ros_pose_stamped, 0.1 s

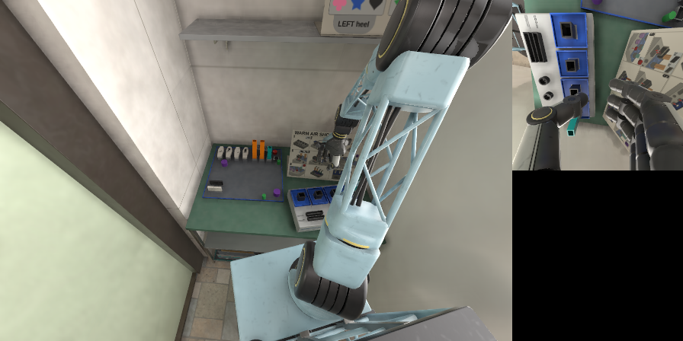R 546 -309 255, -1 -2 -100, 99 -15 0, 33, tips 0 -29 176, 30 28 178, 0 28 178, -30 28 178. Base. Camera 14 186 951, 62 -14 -77, -22 -98 0
pose: {position: {x: 0.5458, y: -0.3087, z: 0.2551}, orientation: {x: 0.759, y: 0.651, z: -0.008, w: 0.005}}
gripper: {position: 0.0334}
thumb: {thumb_x: 0.0000, thumb_y: -0.0288, thumb_z: 0.1756}
index: {index_x: 0.0303, index_y: 0.0280, index_z: 0.1783}
middle: {middle_x: 0.0000, middle_y: 0.0278, middle_z: 0.1783}
ring: {ring_x: -0.0303, ring_y: 0.0279, ring_z: 0.1785}
base: {forward: 0.0000, left: 0.0000, turn_left: 0.000}

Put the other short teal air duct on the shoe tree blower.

pose: {position: {x: 0.5912, y: -0.2584, z: 0.2560}, orientation: {x: 0.764, y: 0.645, z: -0.002, w: 0.006}}
gripper: {position: 0.0341}
thumb: {thumb_x: 0.0000, thumb_y: -0.0290, thumb_z: 0.1755}
index: {index_x: 0.0303, index_y: 0.0279, index_z: 0.1784}
middle: {middle_x: 0.0000, middle_y: 0.0282, middle_z: 0.1781}
ring: {ring_x: -0.0303, ring_y: 0.0278, ring_z: 0.1785}
